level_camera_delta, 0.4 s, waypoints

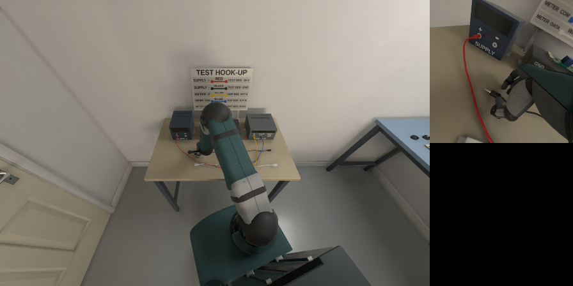R -125 828 607, -29 96 -1, -4 0 100, 12, tips 17 28 106, 17 66 107, 6 44 74. Base. Head -20 50. Camera 840, 0 76 65, 100 0 0

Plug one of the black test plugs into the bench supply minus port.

R495515499500500500501t500499500i500500500m500500500 B500500499
